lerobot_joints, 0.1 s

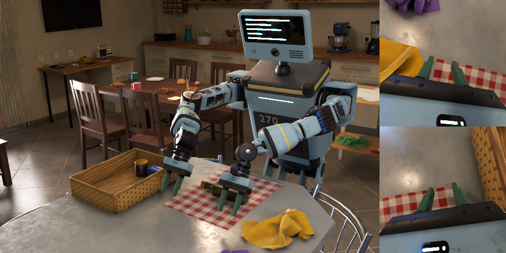R joints 111 15 -105 56 72 -54 51, 743 -136 961, 57 -1 -82, 1 -100 1, 44. L joints 116 12 -116 56 80 -49 55, 742 125 965, 57 0 -82, 1 -100 1, 44. Torso joints 456. Base. Camera 1781 793 1685, -74 -59 -32, -61 79 -3
{"right_j1.pos": 111.1, "right_j2.pos": 14.5, "right_j3.pos": -105.1, "right_j4.pos": 55.8, "right_j5.pos": 71.7, "right_j6.pos": -53.8, "right_j7.pos": 51.1, "right_grip.pos": 40, "left_j1.pos": 116.3, "left_j2.pos": 11.8, "left_j3.pos": -116.3, "left_j4.pos": 55.9, "left_j5.pos": 80.5, "left_j6.pos": -48.5, "left_j7.pos": 55.1, "left_grip.pos": 40, "t1.pos": 456.4, "forward.pos": 0.0, "left.pos": 0.0, "turn_left.pos": 0.0}

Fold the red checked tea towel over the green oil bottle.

{"right_j1.pos": 108.9, "right_j2.pos": 14.5, "right_j3.pos": -106.3, "right_j4.pos": 55.5, "right_j5.pos": 70.0, "right_j6.pos": -51.2, "right_j7.pos": 52.8, "right_grip.pos": 40, "left_j1.pos": 113.4, "left_j2.pos": 10.8, "left_j3.pos": -117.4, "left_j4.pos": 54.8, "left_j5.pos": 78.0, "left_j6.pos": -46.0, "left_j7.pos": 57.5, "left_grip.pos": 40, "t1.pos": 455.7, "forward.pos": -0.1, "left.pos": -0.1, "turn_left.pos": 0.0}
